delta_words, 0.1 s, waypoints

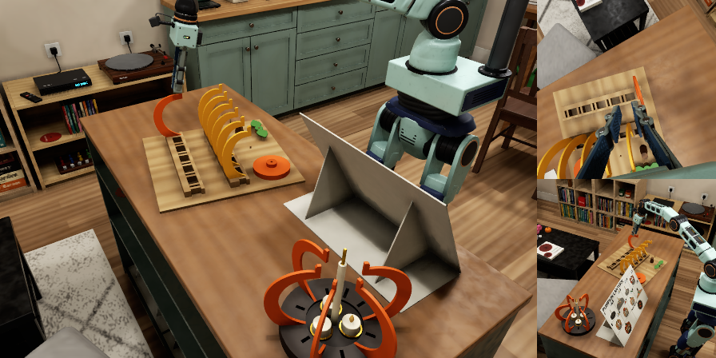R -273 496 1191, -22 97 -9, -34 1 94, 24. Base. Camera 716, 0 58 82, 100 0 0

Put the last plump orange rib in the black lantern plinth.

R near 1 tipaway 0 B499480500
